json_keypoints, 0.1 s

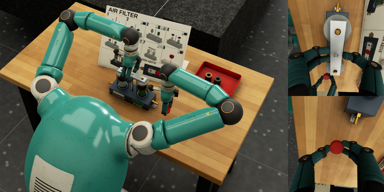R 352 -190 922, 0 0 -100, 96 27 0, 26, tips 0 -22 145, 12 22 146, -12 22 146. L 396 8 984, 0 -1 -100, 100 0 0, 26, tips 0 23 129, 12 -20 131, -12 -20 131. Base. Camera -653 -660 2337, 55 32 -77, 50 -86 0
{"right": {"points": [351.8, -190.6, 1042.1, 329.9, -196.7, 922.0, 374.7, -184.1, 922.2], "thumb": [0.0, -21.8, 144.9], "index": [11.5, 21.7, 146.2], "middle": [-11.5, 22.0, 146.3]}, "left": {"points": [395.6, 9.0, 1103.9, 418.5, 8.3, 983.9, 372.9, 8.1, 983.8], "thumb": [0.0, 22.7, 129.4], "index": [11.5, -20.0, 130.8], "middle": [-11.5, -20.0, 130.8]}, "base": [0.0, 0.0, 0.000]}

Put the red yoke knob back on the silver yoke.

{"right": {"points": [353.2, -189.2, 1059.6, 340.8, -199.2, 939.6, 366.0, -179.3, 939.6], "thumb": [0.0, 0.7, 136.1], "index": [11.5, 3.7, 140.1], "middle": [-11.5, 4.0, 140.3]}, "left": {"points": [395.5, 13.9, 1115.5, 420.1, 13.3, 995.5, 371.1, 13.1, 995.5], "thumb": [0.0, 23.7, 129.4], "index": [11.5, -21.1, 130.8], "middle": [-11.5, -21.1, 130.8]}, "base": [0.1, 0.0, 0.000]}
